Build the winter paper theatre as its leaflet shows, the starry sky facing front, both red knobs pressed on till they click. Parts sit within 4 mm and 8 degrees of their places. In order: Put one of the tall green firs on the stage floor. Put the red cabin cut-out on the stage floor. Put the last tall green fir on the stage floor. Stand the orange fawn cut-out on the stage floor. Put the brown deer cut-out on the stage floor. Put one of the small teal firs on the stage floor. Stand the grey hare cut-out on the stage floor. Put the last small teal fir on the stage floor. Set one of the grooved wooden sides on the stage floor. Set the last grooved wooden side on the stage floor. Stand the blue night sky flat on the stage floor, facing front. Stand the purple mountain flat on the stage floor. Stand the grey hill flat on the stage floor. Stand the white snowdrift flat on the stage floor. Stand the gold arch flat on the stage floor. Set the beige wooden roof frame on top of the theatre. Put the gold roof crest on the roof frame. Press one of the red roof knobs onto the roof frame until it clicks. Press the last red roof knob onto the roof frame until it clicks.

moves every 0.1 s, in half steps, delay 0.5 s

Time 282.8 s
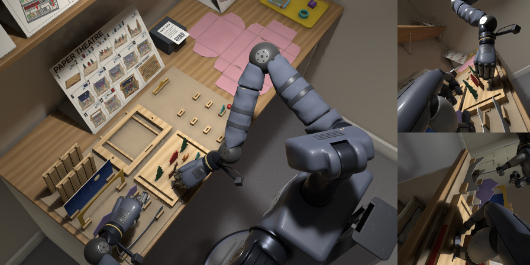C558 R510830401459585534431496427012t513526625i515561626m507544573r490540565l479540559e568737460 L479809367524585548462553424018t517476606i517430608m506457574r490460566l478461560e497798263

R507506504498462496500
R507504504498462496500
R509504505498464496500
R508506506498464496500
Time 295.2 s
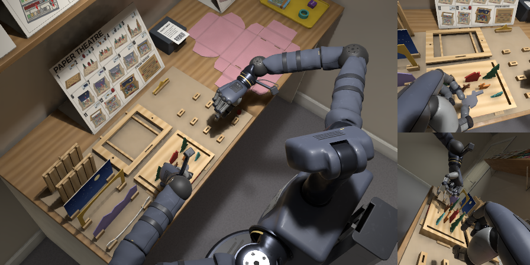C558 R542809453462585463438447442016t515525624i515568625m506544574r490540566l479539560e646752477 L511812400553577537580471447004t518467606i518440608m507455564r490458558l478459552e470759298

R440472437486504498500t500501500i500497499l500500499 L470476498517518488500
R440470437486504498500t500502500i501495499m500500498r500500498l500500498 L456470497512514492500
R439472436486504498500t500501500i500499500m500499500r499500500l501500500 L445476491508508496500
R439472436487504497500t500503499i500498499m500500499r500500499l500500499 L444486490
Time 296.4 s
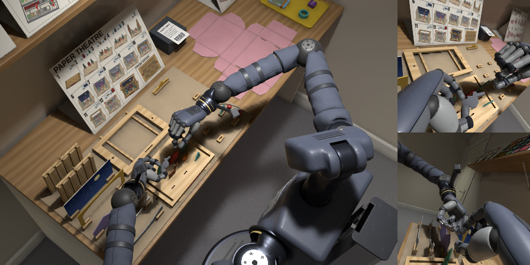C558 R504791412464572441431437465005t515532624i516561625m506544574r490540566l479539559e608751480 L494801398577553536553478418004t518467607i518441608m507455564r490458558l478459552e474761280

R505506497498506509500
R510510491497512519500
R513514490498514522500
R512512492497514519500
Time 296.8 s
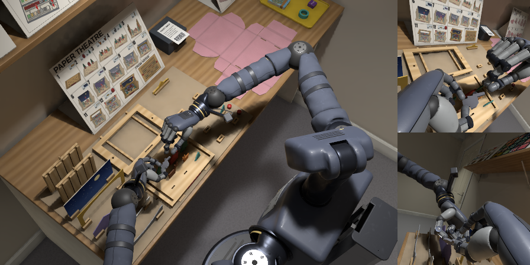C558 R499788407464569438430436469006t515532625i516561626m506544574r490540566l479539560e602753479 L495801398577553535553478418004t518467607i518441608m507455564r490458558l478459552e474761280

R503514490498508512500 L500500500
R492514488
R486514486
R486514486
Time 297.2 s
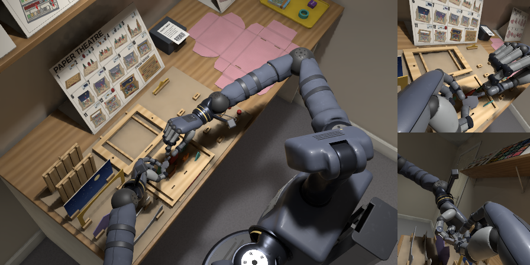C558 R500790406454565439434429474006t515532625i516561626m506544574r490540566l479539560e605762479 L494801398577553535553478418004t518467607i518441608m507455564r490458558l478459552e474761280

R489514488
R492510488
R495506491
hold
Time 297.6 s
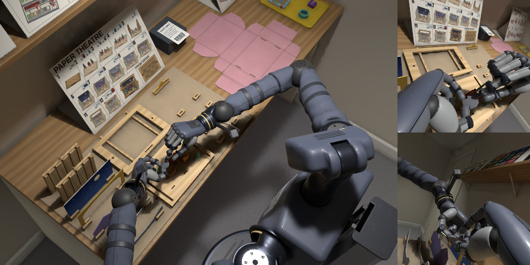C558 R500792403447561441438425478006t515532625i516561626m506544574r490540566l479539560e608775478 L495801398577553535553478418004t518467607i518441608m507455564r490458558l478459552e474761280

hold
Rt500505500i500495500
Rt500506500
R500500500t500506500i501494500
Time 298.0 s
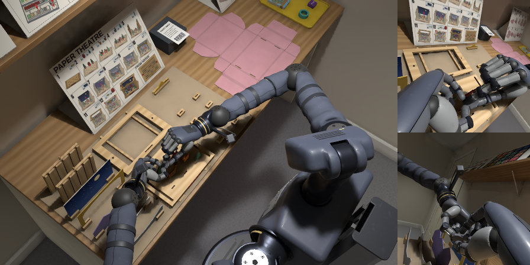C558 R498795401447561441438425478006t515532625i516561626m506544574r490540566l479539560e605778476 L495801398577553535553478418004t518467607i518441608m507455564r490458558l478459552e474761280

Rt500505500i501494500
Rt500505500i501494500
Rt500502499i500497499
Rt500506497i501493497m500500499r500500499l500500499
Rt500508497i501492497m500500497r500500497l501500497 Lt499496498i500503498
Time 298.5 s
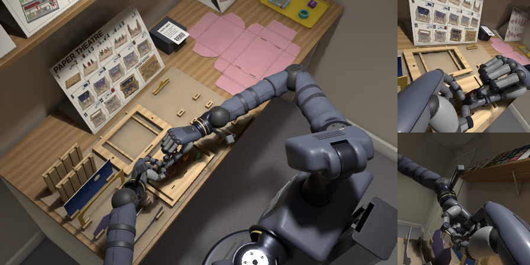C558 R498795400447561441438425478000t515535625i516558626m506544574r490540566l479539560e605779476 L495801398577553535553478418004t518467607i518441608m507455564r490458558l478459552e474761280

Lt499497498m500501501r500500501l500500501
Rt501508498m500500497r500500497l501501497 Lm500501502
Ri501492497m500500497r500500497 Li501502499m500501503r500501502l501501502
Rm500500497r500500497l500500498 Lt500498499
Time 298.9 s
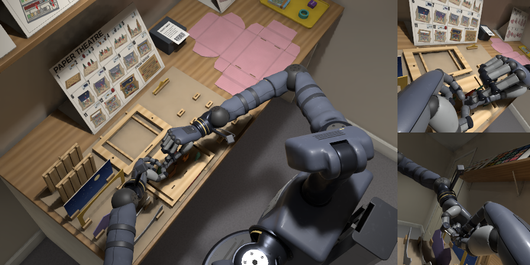C558 R498795400447561441438425478000t515539625i516555626m506544574r490540566l479539560e605779476 L495801398577553535553478418004t518467607i518441608m507455564r490458558l478459552e474761280

Rm500500497r500500497l500500498
Li500502499
Rm500500497r500501498l500501498 Lt500499500i500501500
Lt500501500i500499500
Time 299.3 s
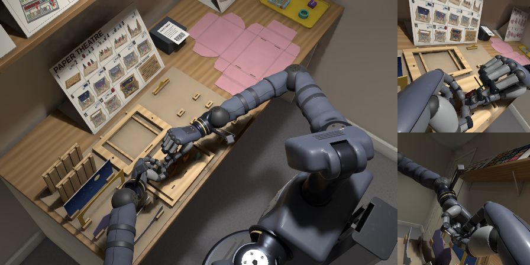C558 R498795400447561441438425478000t515539624i516554626m506544571r490540563l479540556e605779476 L495801398577553535553478418004t517467607i518441608m507456565r490458558l478459553e474761280

Lt500503500i500497500
Rm500501499r499501499 Lt500504500i499496500
Lt499509501i498490500m500500502r500500502l500500502
Lt500507501m500500505r500501503
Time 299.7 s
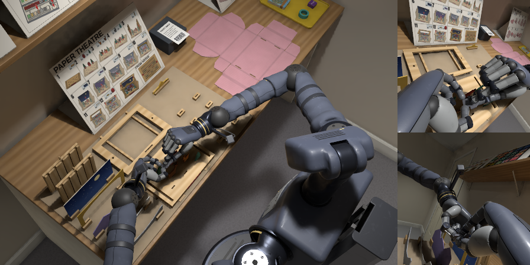C558 R498795400447561441438425478000t515539624i516554626m506544567r490540559l479540554e605779476 L495801398577553535553478418004t517467607i519441608m507456567r490459560l479460554e474761280

Lt500504500m500500505r500501504
Lt500501499m500500504r500501503l500500502
Lt500500499r500500502
L498498499r500500502l500500502
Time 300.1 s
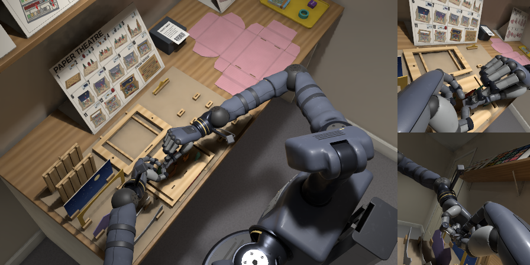C558 R498795400447561441438425478000t515539624i516554626m506544565r490541558l478541553e605779476 L495801398577553535553478418008t517470607i518438608m507456567r490459560l479460554e474761280

L487490494m500500501
L472480487
L469478484505506507500l501501501
L472478484510510513500
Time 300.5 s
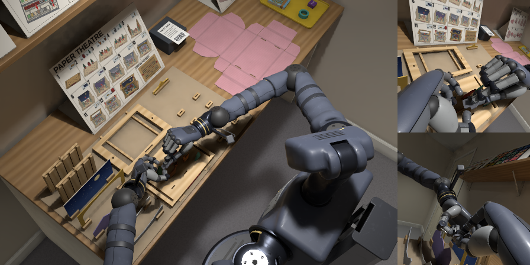C558 R498795400447561441438425478000t515539624i516554626m506545565r490541558l478541552e605779476 L495801398577553535553478418018t517476607i517430608m507457573r490460564l478460557e474761280

L474482484513514519500
L477484481515516523500
L481488476515518526500
L485492472517518527500
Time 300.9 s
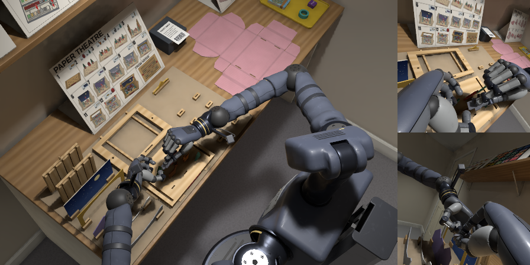C558 R498795401447561441438425478000t515539624i516554626m506545565r490541558l478541552e605779476 L490798396577554535553479418018t517476607i517430608m507457574r490460566l478460559e475761279

L486496470517518527500
L489498470517518527500
L490500471518518525500e512500476
L492502470516518524500
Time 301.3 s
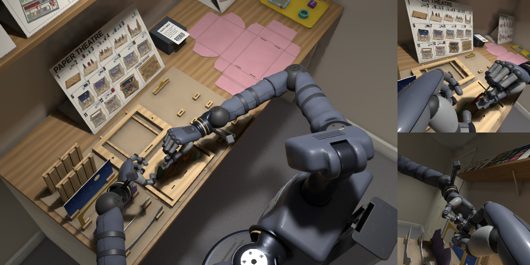C558 R498795401447561441438425478000t515539624i516554626m506545565r490541558l478541552e605779476 L485795392571562533545495411018t517476607i517430608m507457574r490460566l479461559e476762276

L493506468515518526500
L496510468517518527500
L497510469517518527500
L497512469515518526500
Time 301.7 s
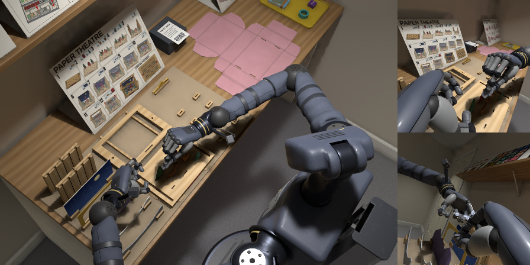C558 R498795400447561441438425478000t515539624i516554626m506545565r490541558l478541552e605779476 L481794385562572532531515406018t517476607i517430608m507457574r490460566l479461559e479763270

L499516470516518524500
L499520470518518525500
L499522473517518527500
L501524477515518526500
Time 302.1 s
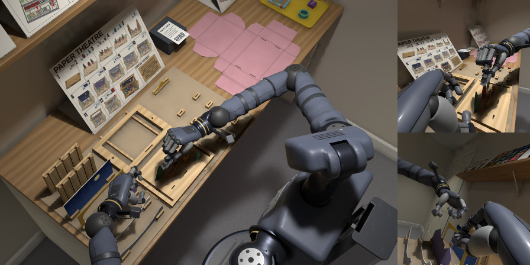C558 R498795400447561441438425478000t515539624i516554626m506545565r490541558l478541552e605779476 L480796378551579534514532406018t517476607i517430608m507457574r490460566l479461559e482764265

L501526480515518526500
L501530483515518526500
L502532488517518527500
L502530491516516524500
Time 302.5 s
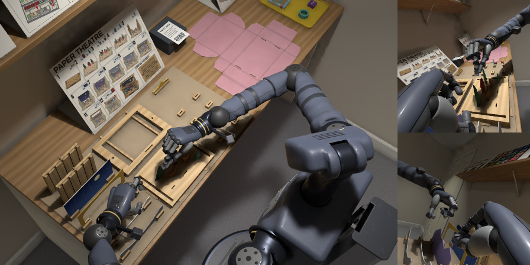C558 R498795400447561441438425478000t515539624i516554626m506545565r490541558l478541552e605779476 L479800372540583538493544411018t517476607i517430608m507457574r490460566l479461559e485765260

L501518496510510513500
hold
hold
hold
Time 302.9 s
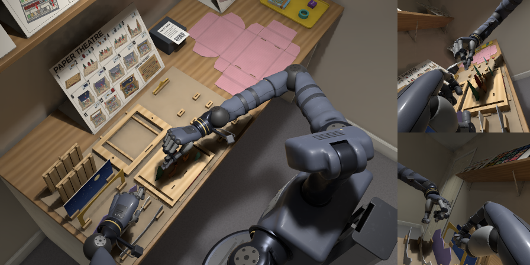C558 R498795400447561441438425478000t515539624i516554626m506545565r490541558l478541552e605779476 L479806368529585544472551419018t517476607i517430608m507457574r490460566l479461559e487766258

R500492500
R500484500
R500482500
R502482501500504500500
R504476501504516495500
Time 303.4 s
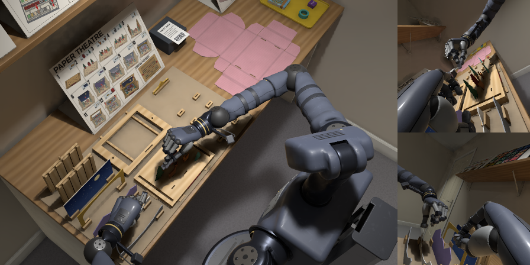C558 R498795400447561441438425478000t515539624i516554626m506545565r490541558l478541552e605779476 L479809367524585547463553424018t517476607i517430608m507457574r490460566l479461559e488767257

R510472501506528489500
R519486503507534488500
R525504508509534486500
R525520508509534486500
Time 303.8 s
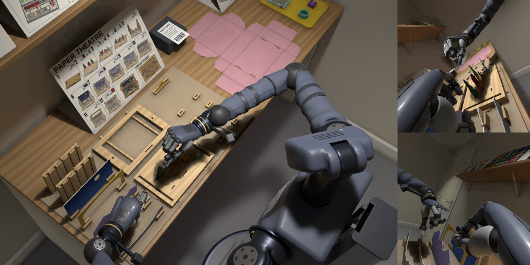C558 R498793400447561441438425478000t515539624i516554626m506545565r490541558l478541552e604777476 L479809367524585547463553424018t517476607i517430608m507457574r490460566l479461559e488767257

R522528508510534488500
R520532507510536488500
R519532505509536486500
R517534504507534488500
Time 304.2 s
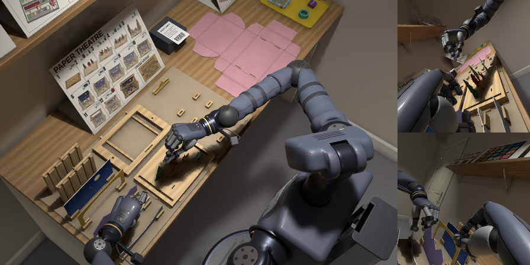C558 R499789401441567454430430487000t515539624i516554626m506545565r490541558l478541552e607775477 L479809367524585547463553424018t517476607i517430608m507457574r490460566l479461559e488767257

R517538504510534488500
R516540506510536488500e455532476
R513538503509536486500
R512538502509534486500
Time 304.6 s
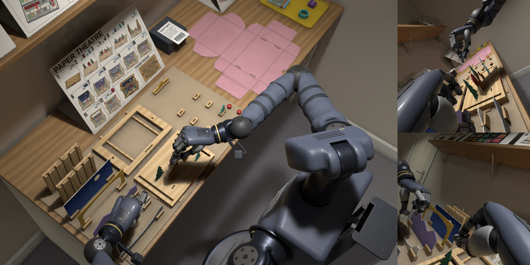C558 R505794404439575475422437502000t515539624i516554626m506545565r490541558l478541552e607781476 L479809367524585547463553424018t517476607i517430608m507457574r490460566l479461559e488767257

R512540502509534486500
R510542503510536485500
R507542501512536486500
R506542499510534488500e447528451
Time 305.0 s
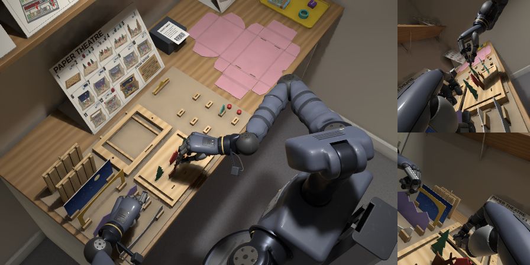C558 R509803406442581496420444520000t515539624i516554626m506545565r490541558l478541552e600788471 L479809367524585547463553424018t517476607i517430608m507457574r490460566l479461559e488767257

R504542498509534486500
R501542498507528488500
R498540499506520492500
R500524500504512495500
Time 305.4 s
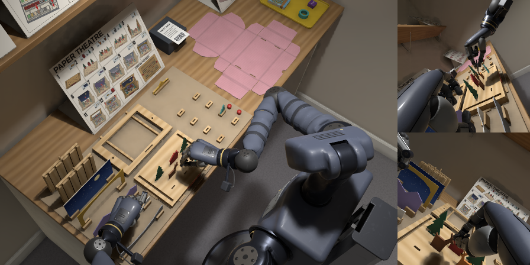C558 R512811408452587515422450538000t515539624i516554626m506545565r490541558l478541552e590797463 L479809367524585547463553424018t517476607i517430608m507457574r490460566l479461559e488767257

hold
R500500500500500500500
hold
R500502500
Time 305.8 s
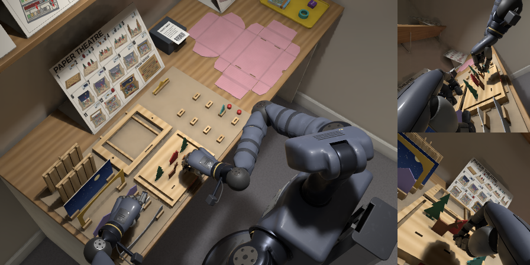C558 R513821408466589531428454553000t515539624i516554626m506545565r490541558l478541552e580803453 L478809367524585547463553424018t517476607i517430608m507457574r490460566l479461559e488768257

R503508497499498502500
R507512495496498505500
R508510494
R507506495t502508497i501493498r500501500
R504504495498500499500
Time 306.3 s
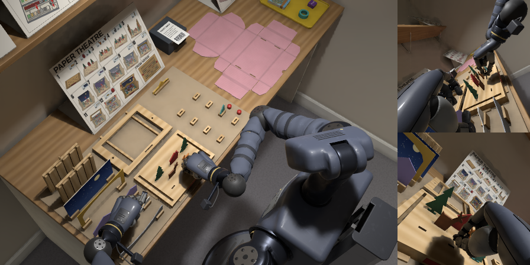C558 R513824408469589534430455556000t515539624i516554626m506545565r490541558l478541552e579805450 L479809367524585547463553424018t517476607i517430608m507457574r490460566l479461559e488768257

R501502496495500496500
R497500497492500491500
R494500501489498485500e496494502
R493500505479496485500
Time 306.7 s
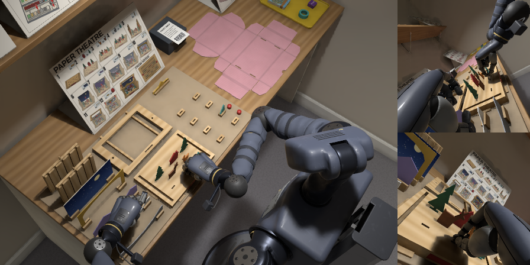C558 R514826407467589532431454556000t515539624i516554626m506545565r490541558l478541552e581807450 L479809367524585547463553424018t517476607i517430608m507457574r490460566l479461559e488768257

R494500511472496487500
R498500512472496493500
R499500510477496499500
R501502508479498501500
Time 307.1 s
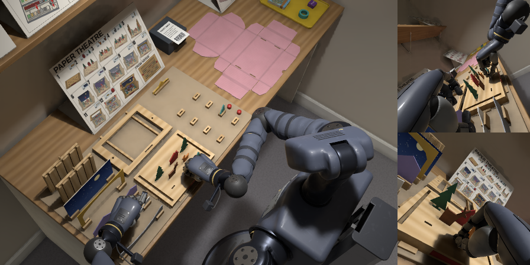C558 R514827406470591529429459557000t515540624i516555626m506545565r490542558l478541552e581807450 L479809367524585547463553424018t517476607i517430608m507457574r490460566l479461559e488768257

R501502508480498499500
R501500506487498500500
hold
R500500500
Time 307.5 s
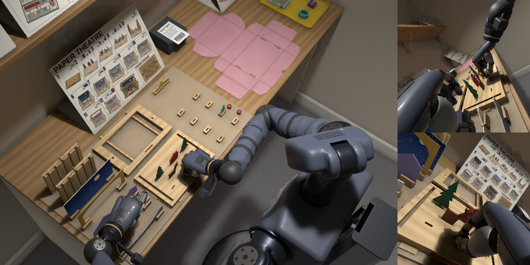C558 R513827407479597511424476561000t515540624i516555626m506545565r490542558l478541552e585807453 L479809367524585547463553424018t517476607i517430608m507457574r490460566l479461559e488767257

hold
hold
R502504501503500505500
R500510503504498511500
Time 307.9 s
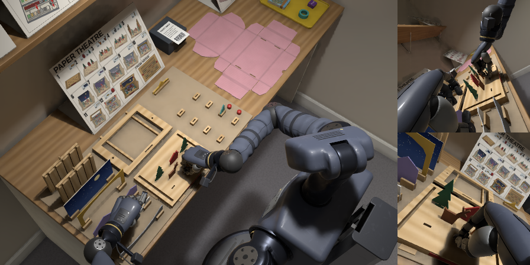C558 R514827409479598498423485562000t515540624i516555626m506545565r490542558l478541552e591807455 L479809367524585547463553424018t517476607i517430608m507457574r490460566l479461559e488767257

R502510504503498513500e522500511
R502510504503498513500t501505499i501494498
Rt500502499i500498499
R500502500500500503500t500499500i500501500
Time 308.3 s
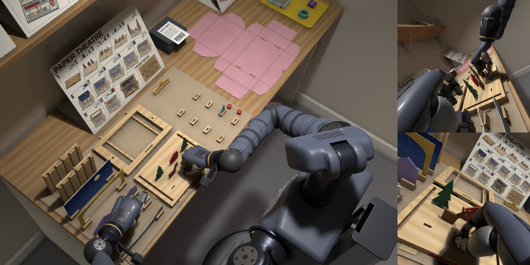C558 R513827409479598498423485562000t515540624i516555626m506545565r490542558l478541552e591807455 L479809367524585547463553424018t517476607i517430608m507457574r490460566l479461559e488767257

Rt500498500i500502500 L500502500
Rt500497500i500503500
Rt500495500i499504500
Rt500493500i499505499m500500502r500498503l500499502
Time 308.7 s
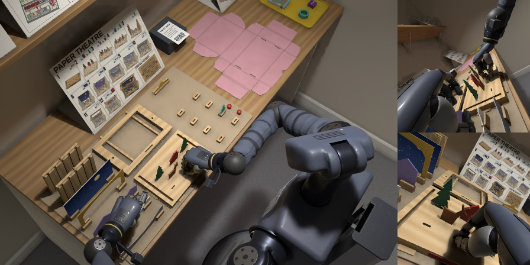C558 R513829409470595500424476561000t516540624i516555626m506545565r490542558l478541552e595808457 L479809367524585547463553424018t517476607i517430608m507457574r490460566l479461559e488767257

Rt499492501i499503500m500499507r500498504l501498503
Rt499492501i500501500r501497504l501499505
Rt499492501m500501504r500499503
R503498500t499493502m500500502r500500502l500500503
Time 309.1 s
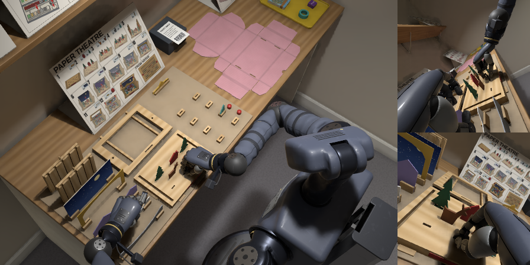C558 R513829409469595500424475561000t515539624i516557626m506545565r490542558l478541552e596808457 L479809367524585547463553424018t517476607i517430608m507457574r490460566l479461559e488768257

R503484500t499493502m500500502r500500502
R504466501r500500502l500500502
R508450512500500497500t500502500m500500502
R516444531501500493500t501505500r500501501
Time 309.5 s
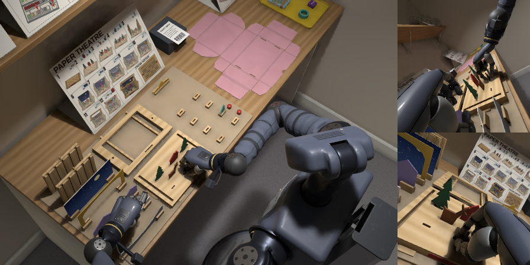C558 R513829409469595500425475561003t515535623i515561626m507544570r490540562l479539556e596808457 L479809367524585547463553424018t517476607i517430608m507457574r490460566l479461559e488768257

R528450554501500490500t501505499r500501501e524458540
R537460575499498489500t500502500i500501500e550450552
R543470586499498489500e573452550
R545476587501500490500e584454543
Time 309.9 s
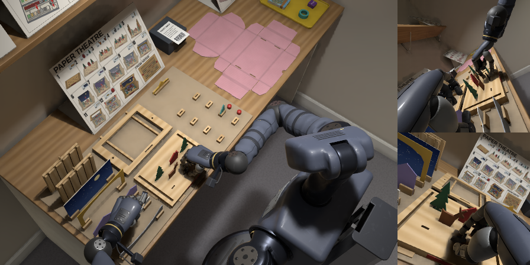C558 R514825409469595500425476561010t514528625i516561626m507544573r490539565l479539559e594807457 L479809367524585547463553424018t517476607i517430608m507457574r490460566l479461559e488768257

R544482588501500490500e587452536
R544488588501500490500e591452529
R544492588501500490500e591450521
R545496590501500490500
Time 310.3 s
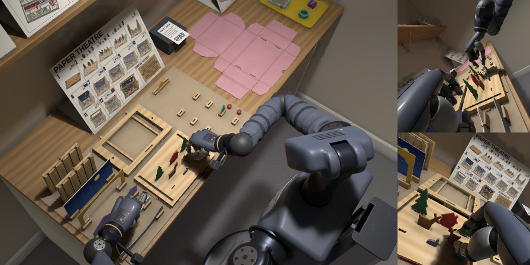C558 R520815421476597500423481560005t515532625i516561626m507544574r490540566l479539560e600799465 L478810367524585547463553424018t517476607i517430608m507457574r490460566l479461559e488767257

R545500590499498489500
R545504587499498489500
R545510587501500490500
R542520584501500490500
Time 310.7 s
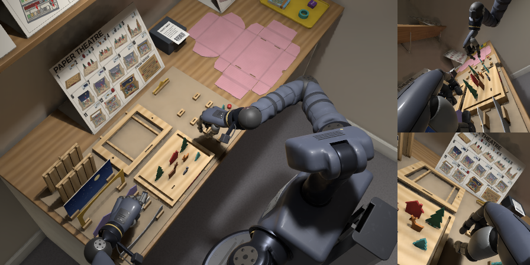C558 R530811440483599500421487560006t515532625i516561626m507544574r490540566l479539560e619788474 L479810367524585547463553424018t517476607i517430608m507457574r490460566l479461559e488768257

R533532569501500490500
R524538549502500491500
R512528526502500494500
hold
